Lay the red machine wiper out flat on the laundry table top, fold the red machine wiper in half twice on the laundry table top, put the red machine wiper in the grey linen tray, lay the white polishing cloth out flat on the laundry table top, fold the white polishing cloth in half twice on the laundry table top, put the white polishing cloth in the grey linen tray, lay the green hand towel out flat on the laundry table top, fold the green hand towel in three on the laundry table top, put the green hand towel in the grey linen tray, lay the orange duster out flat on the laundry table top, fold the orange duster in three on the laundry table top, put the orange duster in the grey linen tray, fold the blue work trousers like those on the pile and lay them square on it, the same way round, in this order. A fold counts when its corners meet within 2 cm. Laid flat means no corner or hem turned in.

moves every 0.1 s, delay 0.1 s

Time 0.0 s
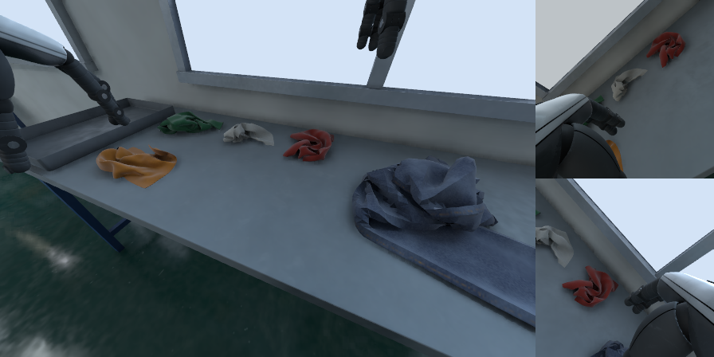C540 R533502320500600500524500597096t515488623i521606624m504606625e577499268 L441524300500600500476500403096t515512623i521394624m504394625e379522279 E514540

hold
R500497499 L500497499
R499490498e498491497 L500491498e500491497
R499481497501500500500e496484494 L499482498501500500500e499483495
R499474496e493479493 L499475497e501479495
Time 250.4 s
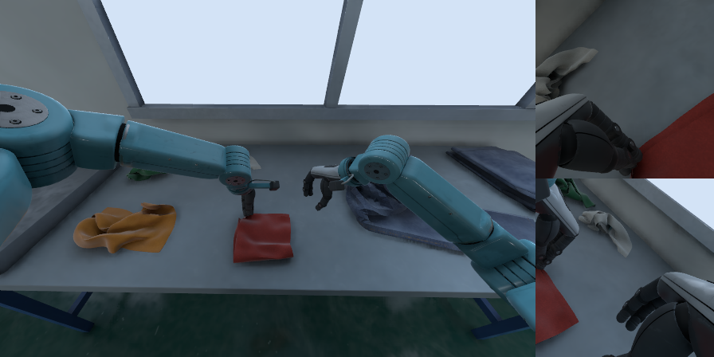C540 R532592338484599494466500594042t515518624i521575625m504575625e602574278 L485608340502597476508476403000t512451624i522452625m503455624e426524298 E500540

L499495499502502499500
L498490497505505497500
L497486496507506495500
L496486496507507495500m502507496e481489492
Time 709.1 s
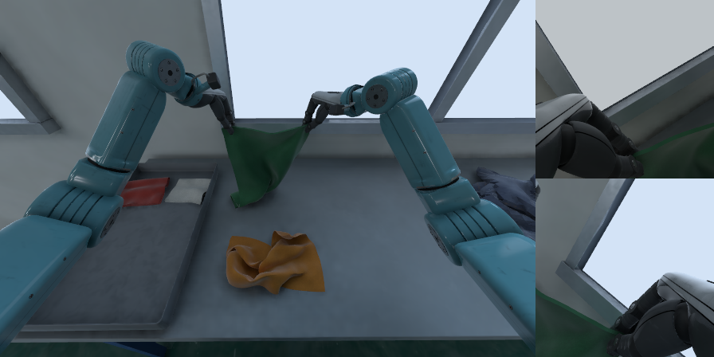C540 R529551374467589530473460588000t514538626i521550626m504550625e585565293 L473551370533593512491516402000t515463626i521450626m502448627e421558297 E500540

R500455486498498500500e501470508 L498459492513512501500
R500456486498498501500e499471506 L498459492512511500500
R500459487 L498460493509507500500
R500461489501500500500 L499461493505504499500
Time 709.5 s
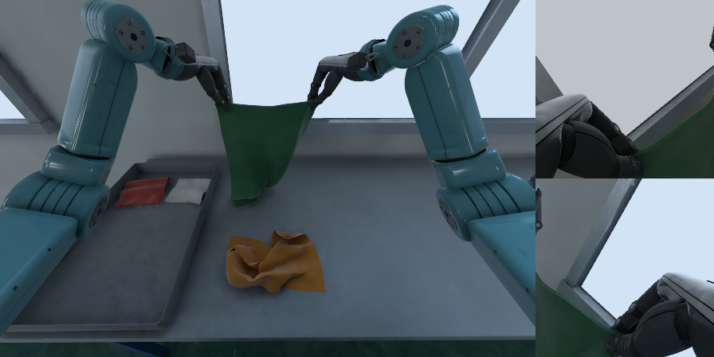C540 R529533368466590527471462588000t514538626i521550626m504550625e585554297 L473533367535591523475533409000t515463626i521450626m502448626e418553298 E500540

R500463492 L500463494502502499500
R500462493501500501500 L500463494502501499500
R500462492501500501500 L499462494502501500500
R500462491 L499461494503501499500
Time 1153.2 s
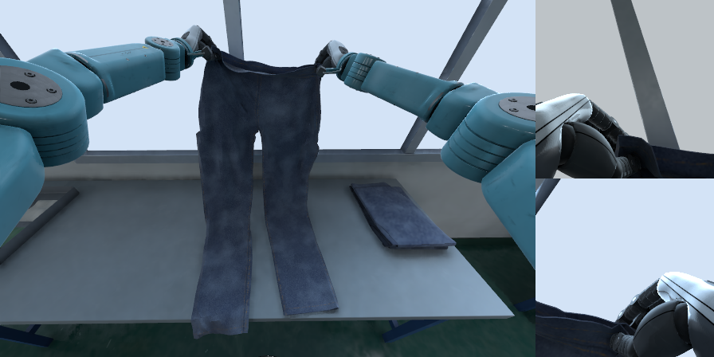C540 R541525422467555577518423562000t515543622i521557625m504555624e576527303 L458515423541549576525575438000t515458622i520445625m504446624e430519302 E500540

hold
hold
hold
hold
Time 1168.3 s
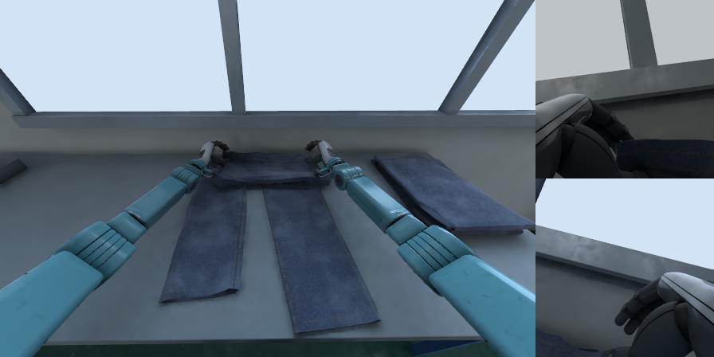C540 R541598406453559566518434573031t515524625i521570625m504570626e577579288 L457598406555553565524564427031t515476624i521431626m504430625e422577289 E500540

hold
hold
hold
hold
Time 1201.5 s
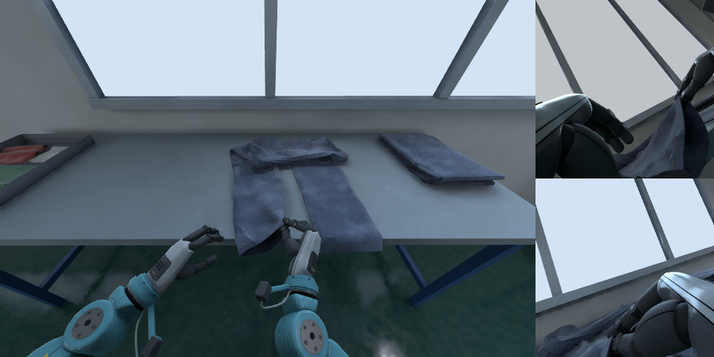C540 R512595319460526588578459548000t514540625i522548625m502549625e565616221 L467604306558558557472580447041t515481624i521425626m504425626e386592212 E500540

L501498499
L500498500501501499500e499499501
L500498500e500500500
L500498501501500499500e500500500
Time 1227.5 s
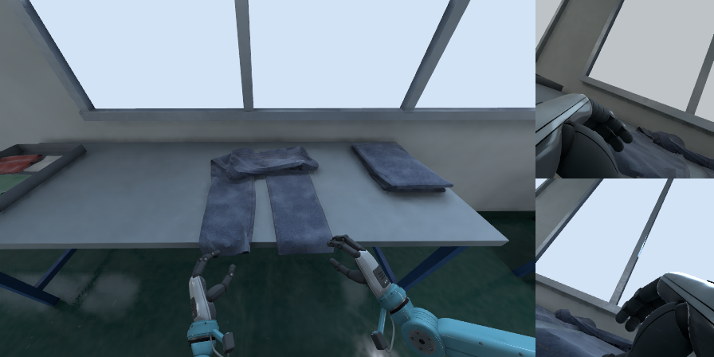C540 R547622313440549564488416553039t515520624i521574626m504574626e626575241 L468626308542520589581536454043t515482624i521424625m504424625e407609222 E500540

R514498501501493496500 L501503497496491485500
R515498501500493496500t500499500i500501500m500501500 L500504498495490485500t500501500
R515498500500494496500 L500503498495490485500
R515498500500494496500 L501502498496490485500t501501500i500499500m500499500e517505496
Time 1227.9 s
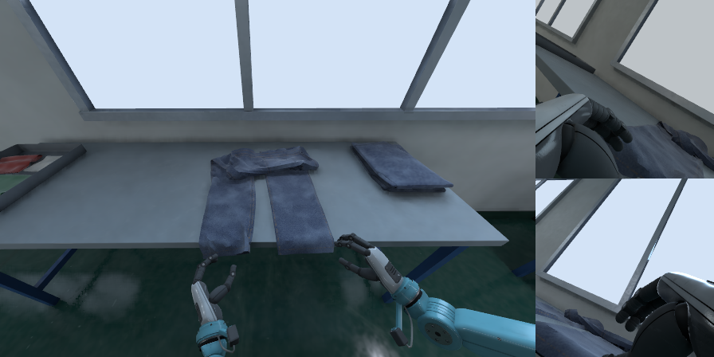C540 R554621313437552557478417551041t515519624i521574626m504575626e629568241 L468627307532518593593511466045t515483624i521423625m504423625e417612218 E500540

R515498501500494496500 L500503498496490485500
R513499501500494497500 L500503498496491485500t500501500
R508500500500496498500 L500503499497494484500t500501500
R503500500 L500504502500497482500
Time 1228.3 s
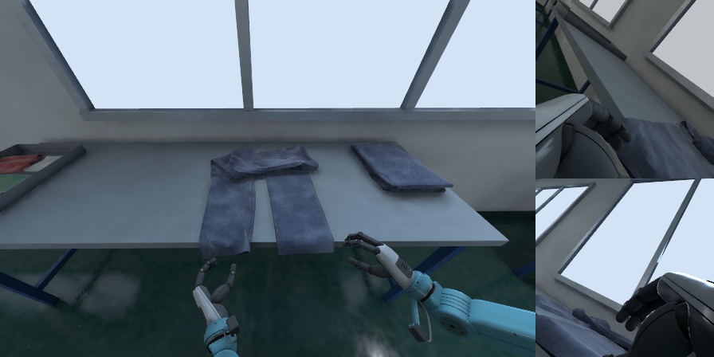C540 R559620313435555552470418549041t515519624i521575626m504575626e631564241 L468628307524516596597488478047t515484624i521422625m504422625e423614216 E500540

L499505503501498481500
L499505503501498481500t500501500i500499500m500499500
L499505502500498482500
L498505502500498482500
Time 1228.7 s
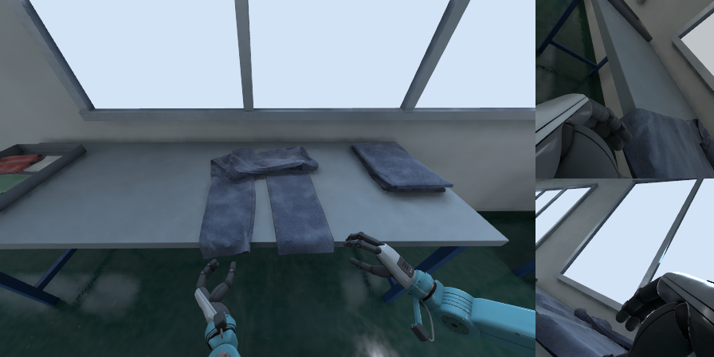C540 R559620313435555552470418549041t515519624i521575626m504575626e631564241 L467630308525508597590462480048t515485624i521422625m504422625e424614215 E500540

L499504502501498481500e497500500
L499504502501498481500
L499505503501498481500
L499505503501498482500
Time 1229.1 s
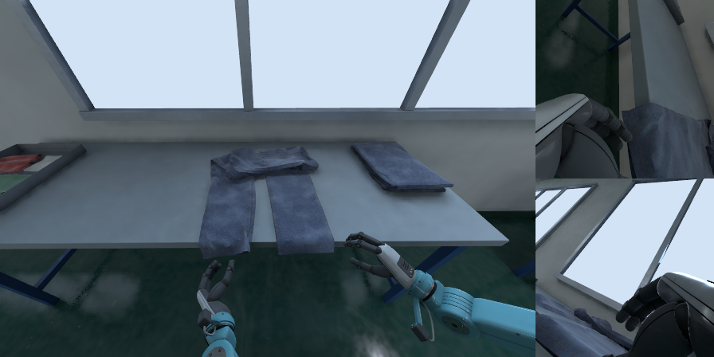C540 R559620313435555552470418549041t515519624i521575626m504575626e631564241 L467631309523501597579441482048t515485624i521422625m504421625e423613214 E500540

L499505502501498482500
L499505502500498481500t500501500i500499500m500499500
L499504502500498481500
L500504502501498482500
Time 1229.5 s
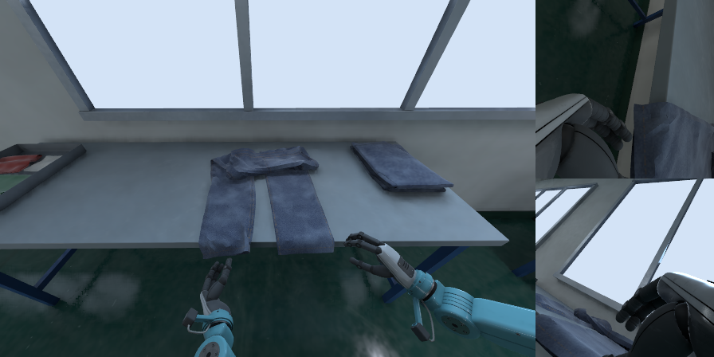C540 R559620313435555552470418549041t515519624i521575626m504575626e631564241 L467633310519493598558420483049t515485624i521421625m504421625e422613212 E500540

L499505502501498482500
L499505502501498481500t500501500i500499500e494498500
L499504503501498481500
L500504503500498482500
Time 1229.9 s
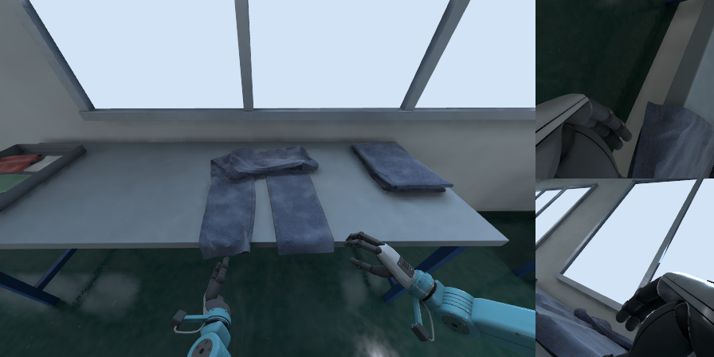C540 R559620313435555552470418549041t515519624i521575626m504575626e631564241 L466635311513487598535408483051t515486624i521420625m504420625e420612212 E500540

L500505502500498482500
L500505502501498481500m500499500
L499505503501498481500
L499504502501498483500
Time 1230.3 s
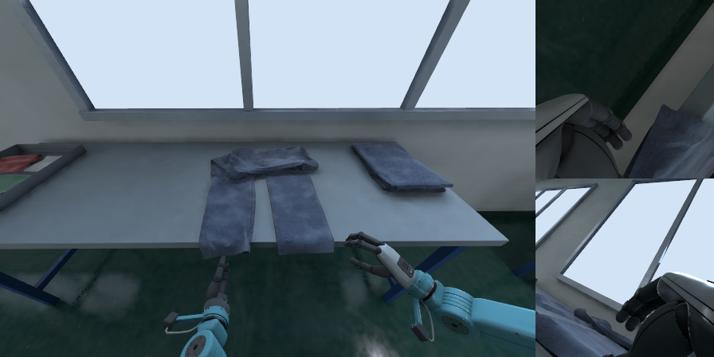C540 R559620313435555552470418549041t515519624i521575626m504575626e631564241 L466637312507484598512402483051t515486624i521420625m504420625e420612211 E500540

L500502501500499489500
hold
hold
hold
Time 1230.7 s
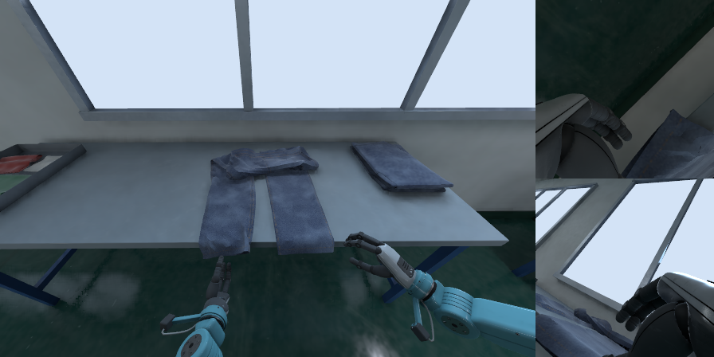C540 R559620313435555552470418549041t515519624i521575626m504575626e631564241 L466637312503483598499401483051t515486624i521420625m504420625e419612210 E500540

hold
hold
R500500499
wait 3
L500500509
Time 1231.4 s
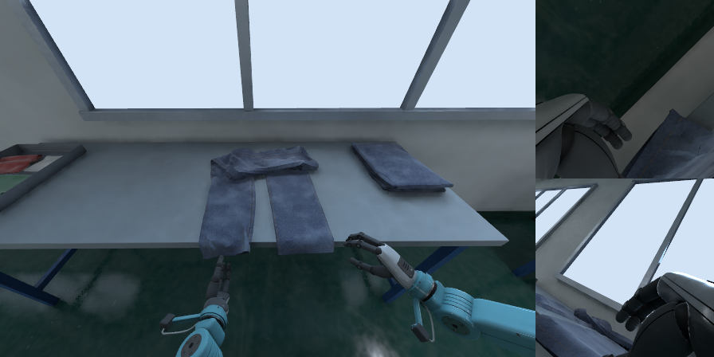C540 R559620313435555552470418549041t515519624i521575626m504575626e631564241 L466637312503483598499401483051t515486624i521420625m504420625e419612210 E500540

L500499518
L500498523
L500498521t500499500
L500496514i500501500m500501500
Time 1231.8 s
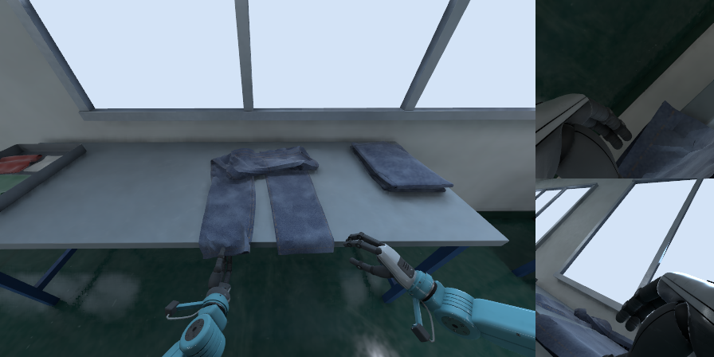C540 R559620313435555552470418549041t515519624i521575626m504575626e631564240 L465637321503483598499401483051t515486624i521420625m504420625e420613217 E500540

L500492506t500498500i500502500m500503500
L500491501t500496500m500501500
L501490501t500498500m500502500
L501489501t500495500i500505500m500505500
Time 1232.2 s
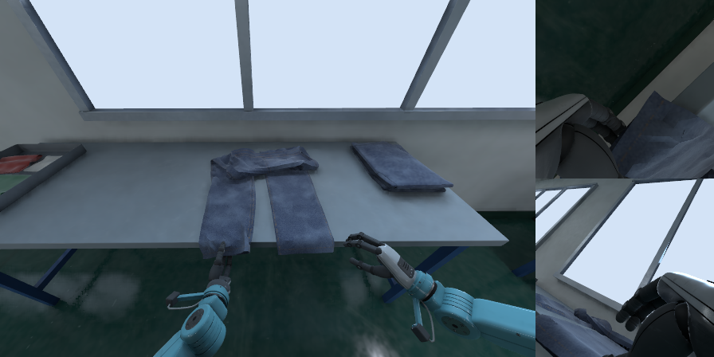C540 R559620313435555552470418549041t515519624i521575626m504575626e631564241 L465634322503483598499401483047t515483624i521422625m504421625e420613218 E500540

L500487500t500493500i500507500m500508500
L500489499t500497500i500505500m500504500
L500492498t500493499i500504500m500502500
L500497499t500499500i500501500m500502500
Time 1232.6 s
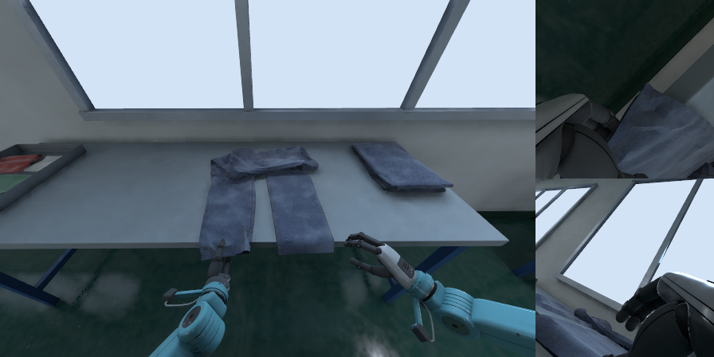C540 R559620313435555552470418549041t515519624i521575626m504575626e631564241 L466629322503483598499401483035t515478624i521428625m504428625e420613219 E500540

L500501500t500494500i500506500m500508500
L500503500t500490500i500511500m500512500
L500503501t500489500i500511500m500512500
L500503501t500494500i500505500m500506500
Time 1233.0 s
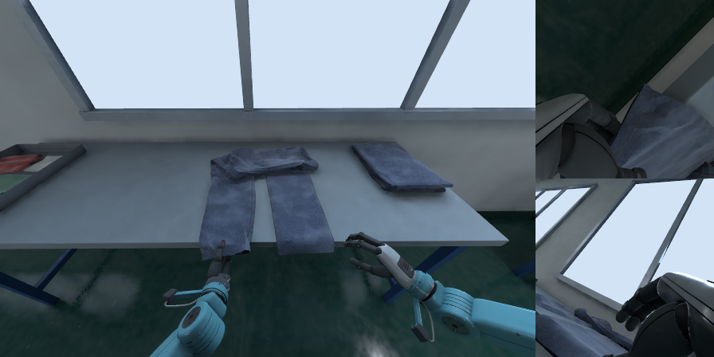C540 R559620313435555552470418549041t515519624i521575626m504575626e631564241 L466630322503483598499401483015t515468624i521438625m504439626e420613218 E500540

L500503501t500497500i500505500m500506500e498499503
L500503500t500497500i500505500m500506500
L499503500t500496500i500505500m500506500
R500500500 Lt500495500i500505500m500506499
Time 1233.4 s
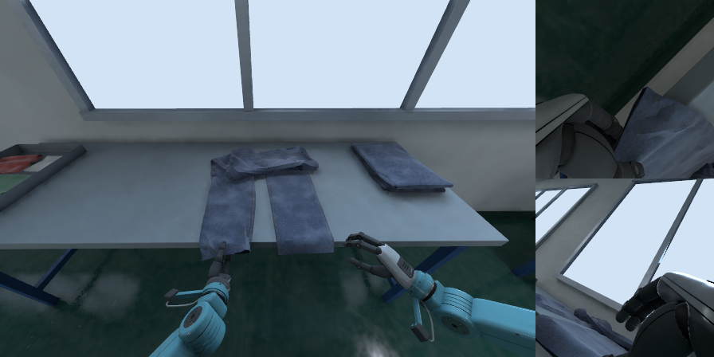C540 R559620313435555552470418549041t515519624i521575626m504575626e631564241 L466631322503483598499401483005t515464624i521443626m504445626e419613219 E500540

Lt500495500i500505500m500506499
Lt500495500i500506500m500506500
L500500500t500494500i500506499
Lt500493499i499506498m500502499
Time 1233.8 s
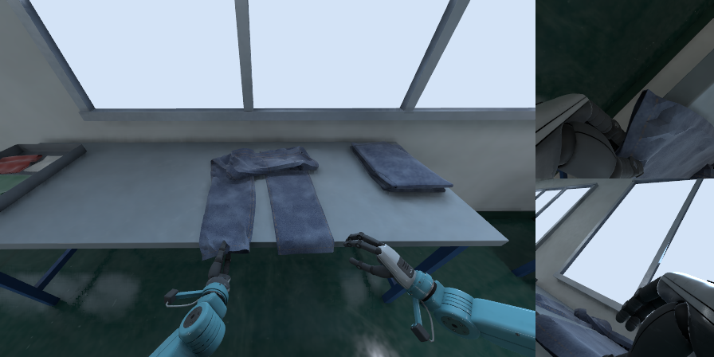C540 R559620313435555552470418549041t515519624i521575626m504575626e631564241 L465631322503483598499401483000t515463626i522448626m504450627e419613219 E500540

Lt501483494i498511496m500506496
Lt502473488i498517492m501510494
Lt504467484i497522489m501513493
Lm501512494
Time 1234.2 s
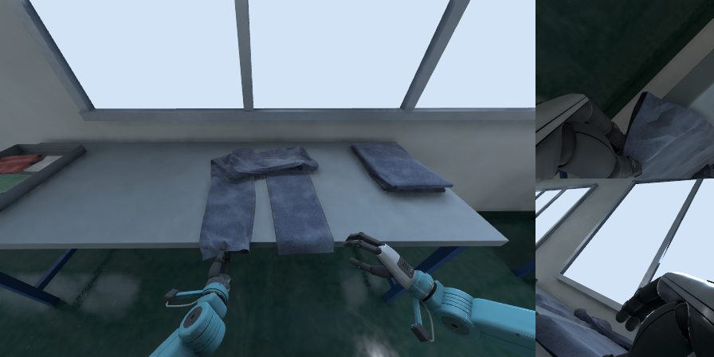C540 R559620313435555552470418549041t515519624i521575626m504575626e631564241 L465631322503483598499401483000t514461625i519448626m505451626e419613219 E500540

Li500522490
hold
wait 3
L503484505496499504500
L506468509491499508500
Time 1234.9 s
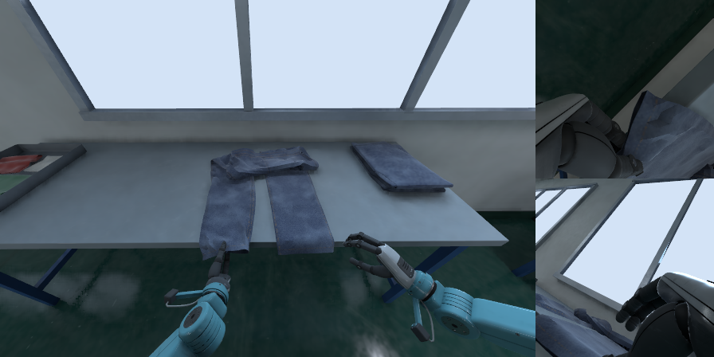C540 R559620313435555552470418549041t515519624i521575626m504575626e631564241 L465631322503484599500401484000t516461625i521448626m506451626e420613221 E500540

L507460510489499510500
L506462510489500510500
L506471509491501512500
L507480508494502514500
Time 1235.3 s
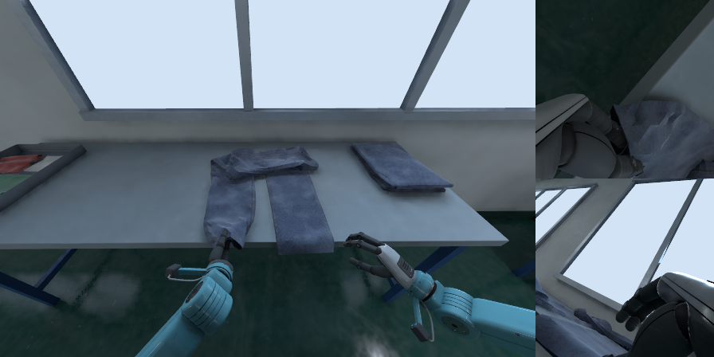C540 R559620313435555552470418549041t515519624i521575626m504575626e631564241 L468617326504497600512401497000t516461625i521448626m506451626e425615230 E500540

L507484508496502515500e513499528
L507483508497502516500
L507483508497502516500
L507483508496502515500
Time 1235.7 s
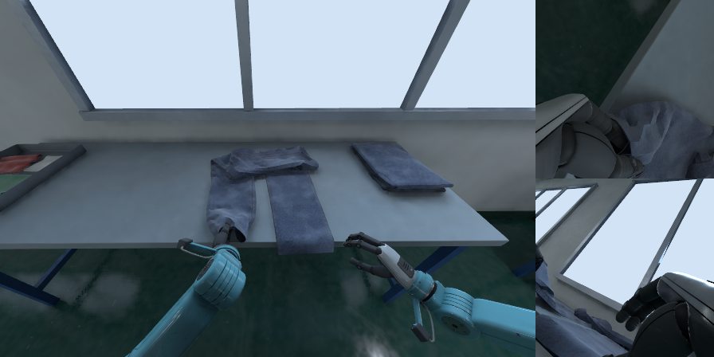C540 R559620313435555552470418549041t515519624i521575626m504575626e631564240 L471610329506506600534406504000t516461625i521448626m506451626e431614242 E500540

L507483509496502515500
L507484509496502515500
L507484509497502515500
L507485509497502516500
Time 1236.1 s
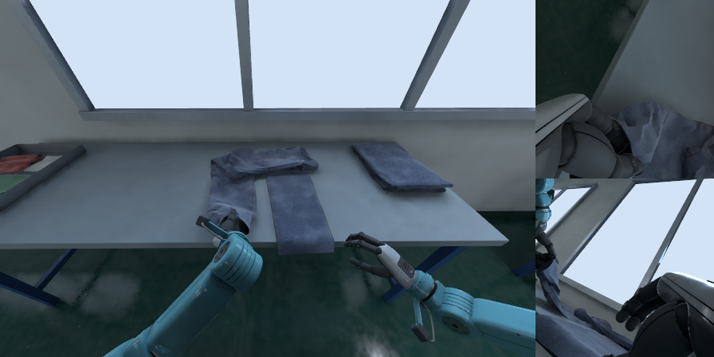C540 R559620313435555552470418549041t515519624i521575626m504575626e631563240 L474602333507514599556418508000t516461625i521448626m506451626e439611255 E500540

L506489507498503516500e514495511
L506492505499503515500e514499502
L506494503500504515500e511500499
L506494504500504516500e506498504
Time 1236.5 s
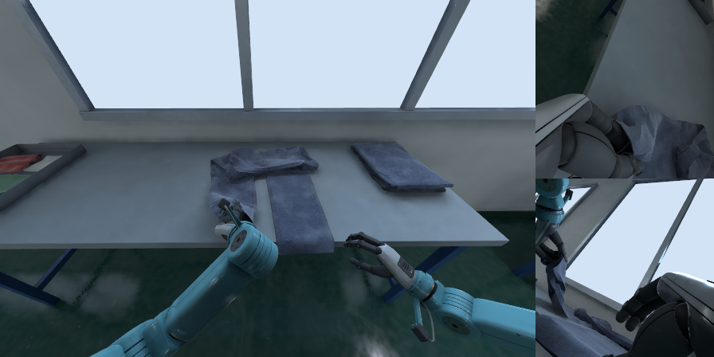C540 R559620313435555552470418549041t515519624i521575626m504575626e631563240 L476598336507518598572431508000t516461625i521448626m506451626e443610258 E500540

L506495504500504516500e501496508
L506494504500504515500e500495510
L506494504500504515500e502497506
L506493504500504516500e505499502
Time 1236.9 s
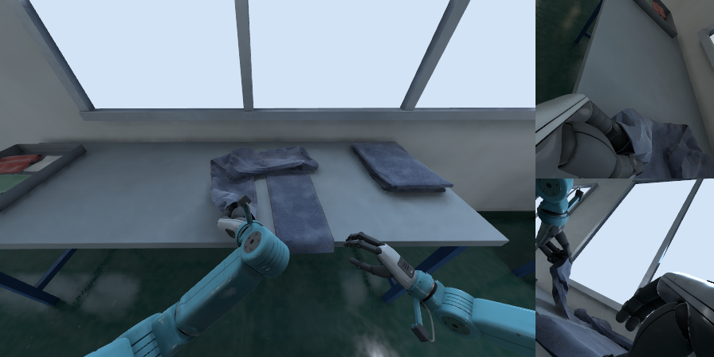C540 R559620313435555552470418549041t515519624i521575626m504575626e631564240 L479596338509521597587451502000t516461625i521448626m506452626e445608261 E500540

L507493504500504516500e504498503
L506494503500504515500
L505494504500504515500
L505494504500504515500
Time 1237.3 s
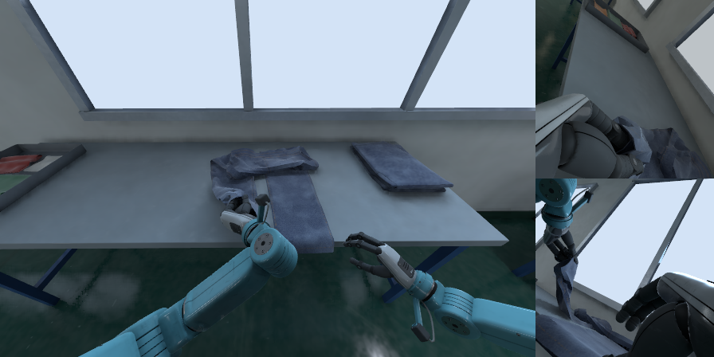C540 R559620313435555552470418549041t515519624i521575626m504575626e631564241 L482593339510523597596472497000t516461625i521448626m506452626e446607263 E500540

L504496502500503509500
hold
L500500500
hold
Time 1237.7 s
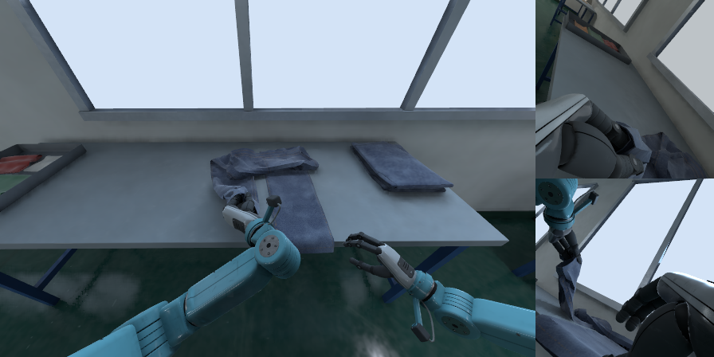C540 R559620313435555552470418549041t515519624i521575626m504575626e631564241 L483592340510524596598483494000t516461625i521448626m506452626e446606264 E500540

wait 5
L499499499500500501500
hold
R499500500 L500500500
R498500500 B500499500
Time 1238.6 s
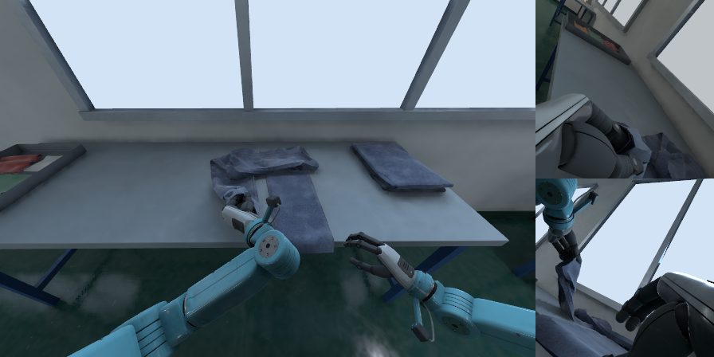C540 R559620313435555552470418549041t515519624i521575626m504575626e631564241 L483592340510524596598484494000t516461625i521448626m506452626e445606264 E500540

R496500500 B500497500
R495500500 B500495500
R493500500 B500493500
R491500500 B500491500
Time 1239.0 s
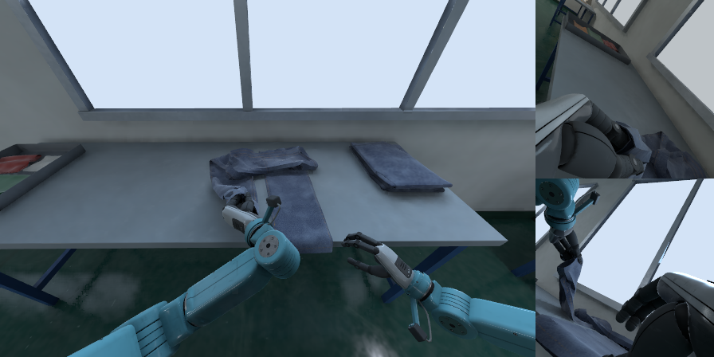C540 R557620313435555552470418549041t515519624i521575626m504575626e631564241 L483592340510524596598483494000t516461625i521448626m506452626e445606264 E500540

R489500500 B500490500
R488500500 B500488500
R487500500 B500487499
R487500499 B500486499
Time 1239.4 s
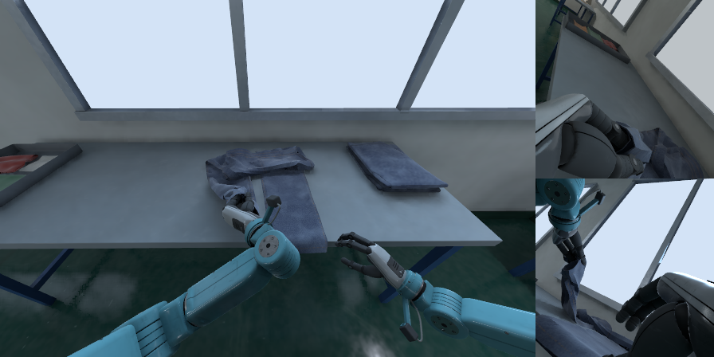C540 R552620313435555552470418549041t515519624i521575626m504575626e630567242 L483592340510524596598483494000t516461625i521448626m506452626e445606264 E500540

R486500499e497504506 B500486500
R484500500 B500485500
R483499501 B500484500
R484500500 B500484500
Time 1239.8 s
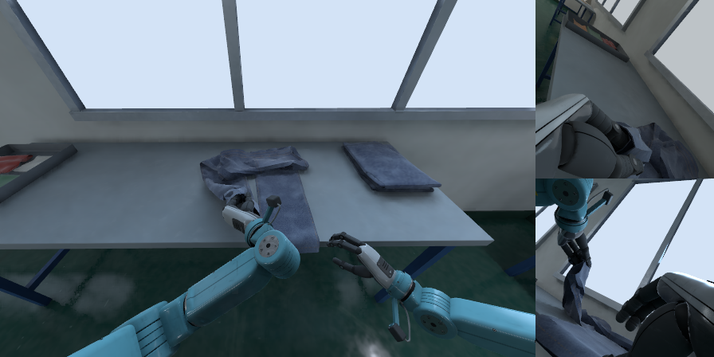C540 R546620313435555552470418549041t515519624i521575626m504575626e628568243 L483592340510524596598483494000t516461625i521448626m506452626e445606264 E500540

R484500499 B500484500
R483500499 B500484499
R484500500 B500485499
R485500500 B500485500
